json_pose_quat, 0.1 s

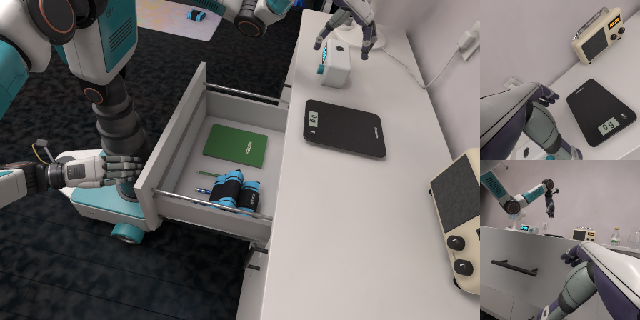R 139 -211 115, 47 62 -63, 80 -1 60, 93, tips 15 -10 122, 21 103 119, 4 105 123, -12 106 119, -28 101 99. L 622 56 419, 0 0 -100, -100 0 0, 93, tips 15 10 122, 21 -103 119, 4 -105 123, -13 -106 119, -28 -101 98. Camera 471 -586 738, -4 61 -79, 97 20 11
{"right": {"position": [0.139, -0.211, 0.115], "rotation": [0.010, -0.564, -0.704, -0.431], "gripper": 0.093, "thumb": [0.015, -0.010, 0.122], "index": [0.021, 0.103, 0.119], "middle": [0.004, 0.105, 0.123], "ring": [-0.012, 0.106, 0.119], "little": [-0.028, 0.101, 0.099]}, "left": {"position": [0.622, 0.056, 0.419], "rotation": [0.000, 0.707, -0.707, -0.001], "gripper": 0.093, "thumb": [0.015, 0.010, 0.122], "index": [0.021, -0.103, 0.119], "middle": [0.004, -0.105, 0.123], "ring": [-0.013, -0.106, 0.119], "little": [-0.028, -0.101, 0.098]}}

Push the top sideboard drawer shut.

{"right": {"position": [0.150, -0.211, 0.116], "middle": [0.004, 0.104, 0.123], "little": [-0.028, 0.101, 0.098]}}
